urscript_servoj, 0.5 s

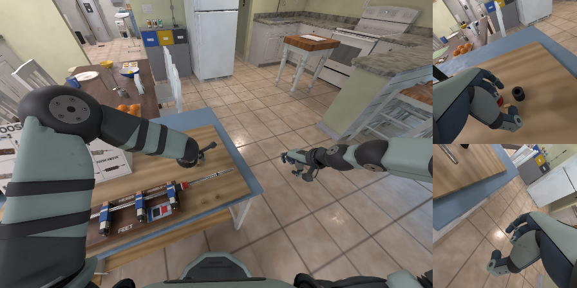R joints 165 42 -6 128 11 0 -53, 441 -291 934, -1 0 -100, 94 35 -1, 24, tips 14 14 91, 14 65 92, 5 36 62, -8 34 55. L joints 128 5 42 113 48 22 55, 539 61 905, 25 -37 -89, -82 -57 1, 24, tips 14 -14 90, 13 -65 91, 5 -36 63, -9 -34 56. Torso joints 680. Base. Camera 133 -3 1412, 68 -1 -73, -2 -100 0
servoj([2.8783, 0.7383, -0.0961, 2.2386, 0.2000, 0.0029, -0.9180]) # right
rq_move(178) # right
set_thumb([0.014, 0.014, 0.091]) # right
set_index([0.014, 0.065, 0.092]) # right
set_middle([0.005, 0.036, 0.062]) # right
set_ring([-0.008, 0.034, 0.055]) # right
servoj([2.2426, 0.0911, 0.7292, 1.9702, 0.8379, 0.3826, 0.9545]) # left
rq_move(179) # left
set_thumb([0.014, -0.014, 0.090]) # left
set_index([0.013, -0.065, 0.091]) # left
set_middle([0.005, -0.036, 0.063]) # left
set_ring([-0.009, -0.034, 0.056]) # left
set_torso([0.680])
set_base([0.000, 0.000, 0.0000])

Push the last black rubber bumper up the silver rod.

servoj([2.8817, 0.7397, -0.0988, 2.2409, 0.2000, 0.0033, -0.9191]) # right
servoj([2.1221, 0.0751, 0.6667, 1.7850, 0.7407, 0.3856, 0.8278]) # left
rq_move(178) # left
set_thumb([0.014, -0.013, 0.090]) # left
set_base([0.000, 0.000, 0.0001])
